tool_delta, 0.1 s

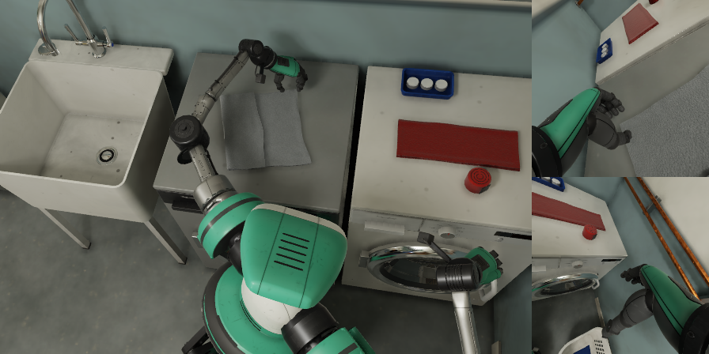R 353 1163 357, -1 100 -1, 82 1 57, 96, tips 15 -12 123, 21 106 124, 4 106 125, -13 107 122, -28 104 102. L -46 1302 1042, 1 100 1, -100 1 -7, 39, tips 15 -20 124, 21 -74 125, 4 -74 125, -12 -74 122, -27 -76 109. Camera 1366, -9 87 48, 100 10 0

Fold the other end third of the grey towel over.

R500500500t500500500i500500500r500500500 L487506525500500500499t500500500i500500500m500500500r500500500l500499500
